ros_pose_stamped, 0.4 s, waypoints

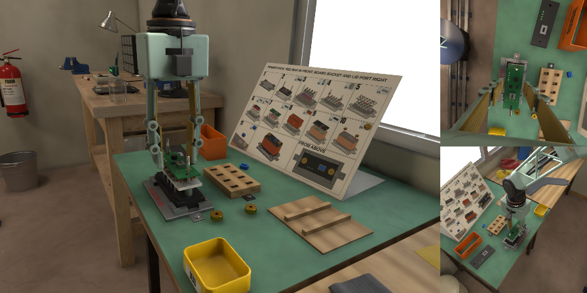R 818 -181 97, 0 0 -100, 100 -1 0, 61. Camera 620 -736 325, 46 82 -34, 88 -48 2
pose: {position: {x: 0.8180, y: -0.1807, z: 0.0973}, orientation: {x: -0.710, y: -0.704, z: -0.002, w: 0.002}}
gripper: {position: 0.0606}

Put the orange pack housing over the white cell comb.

pose: {position: {x: 0.8203, y: -0.1768, z: 0.1449}, orientation: {x: -0.710, y: -0.704, z: 0.002, w: 0.001}}
gripper: {position: 0.0756}
